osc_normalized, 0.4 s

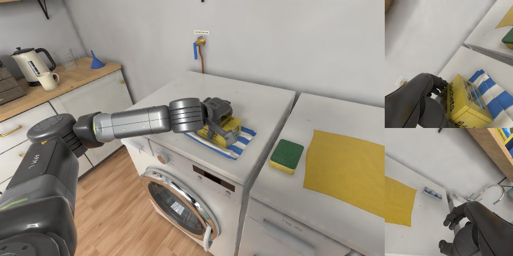R 400 -262 185, 27 -10 -96, 90 -33 29, 28, tips 15 25 124, 24 68 125, 6 68 125, -10 40 66, -21 39 59. L 558 286 52, 36 20 -91, -93 12 -34, 91, tips 15 6 124, 21 -101 126, 4 -98 126, -12 -97 122, -27 -95 107. Head 36 32. Camera 147 53 427, 59 50 -63, 58 -81 -10

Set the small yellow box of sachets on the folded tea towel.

[0.000, 0.000, 0.000, 0.000, 0.000, 0.000, 0.42, 0.000, 0.000, 0.000, 0.000, 0.000, 0.000, 0.000, 0.000, 0.000, 0.000, 0.000, 0.000, 0.000, 0.000, 0.000, 0.000, 0.000, 0.000, 0.000, 0.000, 0.000, -0.97, 0.002, 0.082, -0.017, 0.000, -0.041, -0.012, 0.000, -0.036, 0.000, 0.000, -0.029, -0.001, 0.001, -0.008, -0.002, 0.000, 0.000]
